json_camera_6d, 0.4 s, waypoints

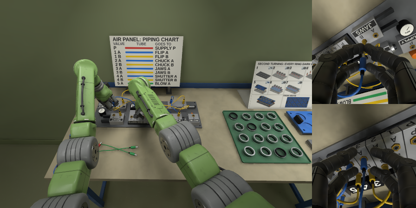R -51 65 857, 8 55 83, -91 -31 29, 19, tips 19 -18 147, 18 18 147, -18 18 146, -18 -18 146. L -234 6 791, 14 54 83, -82 -41 40, 0, tips 18 6 146, 18 -6 146, -18 -14 147, -18 10 147. Base. Head 0 46. Camera 743, 0 -70 -72
{"right": {"position": [-0.051, 0.065, 0.857], "rotation": [-0.414, 0.777, -0.473, -0.907, -0.307, 0.289], "gripper": 0.019, "thumb": [0.019, -0.018, 0.147], "index": [0.018, 0.018, 0.147], "middle": [-0.018, 0.018, 0.146], "ring": [-0.018, -0.018, 0.146]}, "left": {"position": [-0.234, 0.006, 0.791], "rotation": [-0.557, 0.737, -0.383, -0.819, -0.409, 0.403], "gripper": 0.000, "thumb": [0.018, 0.006, 0.146], "index": [0.018, -0.006, 0.146], "middle": [-0.018, -0.014, 0.147], "ring": [-0.018, 0.010, 0.147]}, "base": [0.000, 0.000, 0.000], "head": [0.000, 0.798]}

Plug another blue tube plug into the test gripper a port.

{"right": {"position": [-0.056, 0.068, 0.840], "rotation": [-0.401, 0.804, -0.439, -0.911, -0.296, 0.288], "gripper": 0.020, "thumb": [0.019, -0.018, 0.147], "index": [0.018, 0.018, 0.147], "middle": [-0.018, 0.018, 0.146], "ring": [-0.018, -0.018, 0.146]}, "left": {"position": [-0.235, 0.006, 0.791], "rotation": [-0.557, 0.737, -0.383, -0.819, -0.409, 0.403], "gripper": 0.000, "thumb": [0.018, 0.003, 0.144], "index": [0.018, -0.001, 0.143], "middle": [-0.018, -0.005, 0.144], "ring": [-0.018, 0.002, 0.143]}, "base": [0.000, 0.000, 0.000], "head": [0.000, 0.799]}
